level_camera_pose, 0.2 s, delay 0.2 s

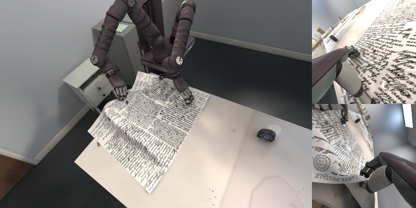R -316 741 587, -6 88 -46, 82 -22 -52, 0, tips 15 38 140, 22 47 141, 5 45 142, -12 43 136, -27 45 121. L 49 860 649, 1 100 -2, -53 2 85, 114, tips 15 48 120, 21 -133 123, 4 -133 123, -12 -134 119, -31 -134 100. Camera 1754, -11 81 57, 99 13 0
R421685397494588454582478448000t500500500i500500500m500500500r500500500l500500500 L512715412501600498447502585114t500500500i500500500m500500500r500500500l500500500

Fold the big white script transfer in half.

R423683395488590458583486447000t502521492i498488494m500492496 L512716413501600499447502585114t500498502m499500501r500500499
